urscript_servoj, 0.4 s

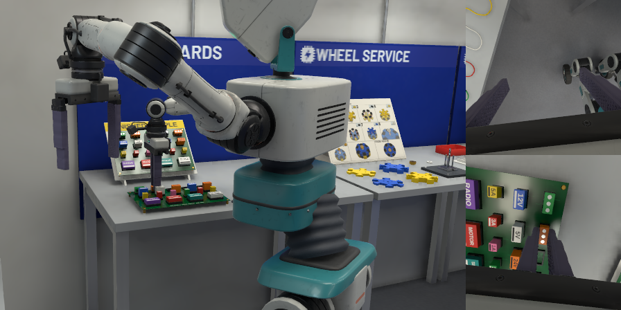R joints 86 19 -93 58 89 -84 -18, 591 -147 36, -1 0 -100, 84 -54 -1, 15. L joints 13 118 6 118 124 -94 28, 309 391 270, 0 0 -100, 0 -100 0, 128. Torso joints 303. Base. Camera -524 1145 529, 52 -82 -22, -84 -54 3
servoj([1.5014, 0.3280, -1.6258, 1.0167, 1.5611, -1.4738, -0.3145]) # right
rq_move(226) # right
servoj([0.2303, 2.0581, 0.1124, 2.0570, 2.1589, -1.6425, 0.4808]) # left
rq_move(0) # left
set_torso([0.303])
set_base([0.000, 0.000, 0.0000])

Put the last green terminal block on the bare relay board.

servoj([1.5138, 0.3284, -1.6206, 1.0205, 1.5641, -1.4880, -0.3118]) # right
rq_move(200) # right
servoj([0.2329, 2.0564, 0.1102, 2.0587, 2.1577, -1.6425, 0.4813]) # left
set_base([0.000, 0.000, -0.0004])
